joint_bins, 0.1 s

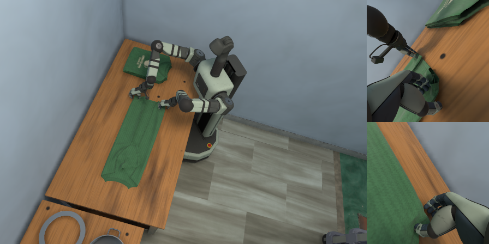R joints 109 27 48 104 62 27 10, 534 -215 16, -1 -2 -100, 90 -44 0, 37, tips 12 15 105, 18 64 105, 3 64 105, -11 64 102. L joints 112 -3 56 124 44 36 -10, 356 -63 16, 1 1 -100, -78 62 0, 37, tips 13 -14 105, 18 -64 105, 4 -64 105, -11 -64 102. Torso joints 684. Base. Camera 890 818 1693, -32 -37 -87, -90 41 16

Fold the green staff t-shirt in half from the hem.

128 128 128 128 128 128 128 102 127 131 128 128 126 128 128 126 128 128 126 128 128 128 128 127 128 128 127 107 128 126 128 128 131 128 128 131 128 128 130 128 128 128 128 128
